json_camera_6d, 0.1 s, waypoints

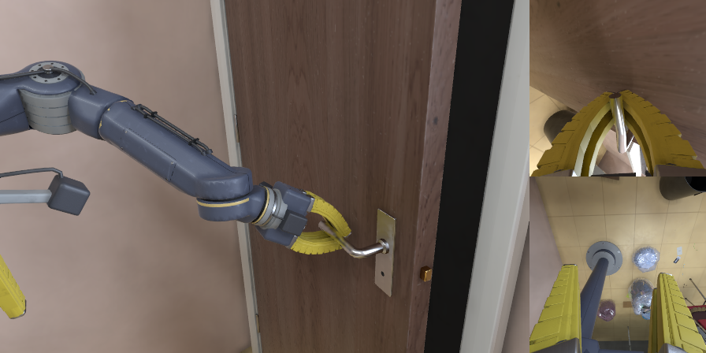R -223 160 317, 8 92 39, 43 32 -84, 110. L 136 105 708, 83 34 44, 43 -90 -12, 0. Camera 1386, -8 -92 -39
{"right": {"position": [-0.223, 0.160, 0.317], "rotation": [0.897, -0.233, 0.375, 0.435, 0.321, -0.841], "gripper": 0.110}, "left": {"position": [0.136, 0.105, 0.708], "rotation": [-0.349, -0.289, 0.891, 0.427, -0.896, -0.124], "gripper": 0.000}}

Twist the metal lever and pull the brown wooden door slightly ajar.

{"right": {"position": [-0.223, 0.160, 0.317], "rotation": [0.897, -0.233, 0.375, 0.435, 0.320, -0.842], "gripper": 0.110}, "left": {"position": [0.135, 0.105, 0.707], "rotation": [-0.348, -0.296, 0.890, 0.432, -0.893, -0.128], "gripper": 0.000}}
